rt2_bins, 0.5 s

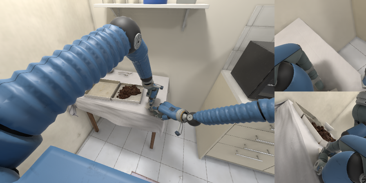R 705 11 735, 30 22 -93, 49 80 35, 0, tips 56 124 151, 50 176 193, 9 64 103, -19 60 95. L 803 101 785, -21 0 -98, -96 18 21, 7, tips 26 -51 197, 29 -99 200, 11 -70 120, -18 -64 106. Camera 101 24 1479, 74 22 -64, 29 -96 0

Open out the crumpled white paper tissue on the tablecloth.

0 128 128 128 128 128 128 254 128 128 128 128 128 128 128 128 128 128 128 128 113 158 166 127 96 121 243 128 128 128 128 128 128 128 128 128 128 128 128
